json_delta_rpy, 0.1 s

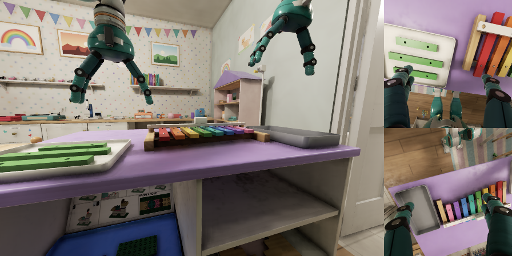R 397 -373 998, 1 16 -99, 31 94 15, 126, tips 0 -75 146, 12 74 147, -12 74 147. L 529 14 913, 0 0 -100, 0 -100 0, 126, tips 0 75 145, 12 -74 147, -12 -74 147. Camera 171 -35 881, 92 -38 -13, -38 -93 0

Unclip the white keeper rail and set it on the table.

{"right": {"position": {"x": 9.4, "y": -1.4, "z": -6.9}, "rotation": {"roll": 1.6, "pitch": 1.2, "yaw": -3.9}}}
